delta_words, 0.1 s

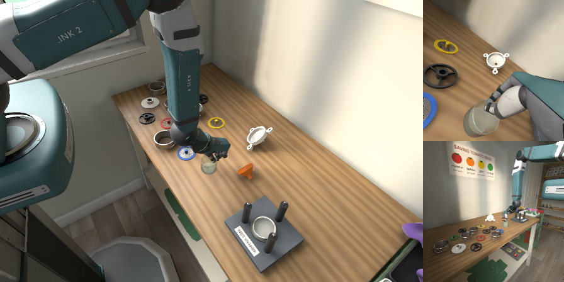R 20 671 553, -3 100 8, 92 0 40, 0, tips 17 39 124, 18 52 125, 6 45 63. Camera 718, 0 72 69, 100 0 0

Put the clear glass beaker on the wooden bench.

R down 3 tipaway 0t504513495i501488495m500500500
